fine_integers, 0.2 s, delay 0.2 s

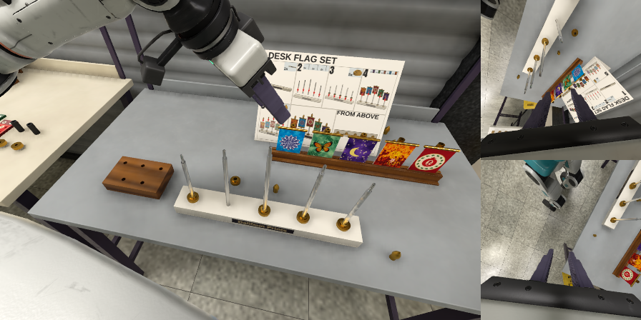R 300 -361 338, 0 1 -100, 87 50 0, 38. L 476 127 328, 49 -34 -80, 57 82 0, 51. Base. Head 25 48. Camera 141 33 563, 61 28 -74, 42 -91 0
30020,-36121,33841,-15771,-27141,-103,3838,47620,12659,32761,7537,24035,-2452,5083,0,0,0,4359,8356

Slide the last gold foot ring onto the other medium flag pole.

30022,-36118,33833,-15773,-27143,-78,3838,48361,18103,32580,11009,23167,-3460,5083,0,2,3,4335,8347
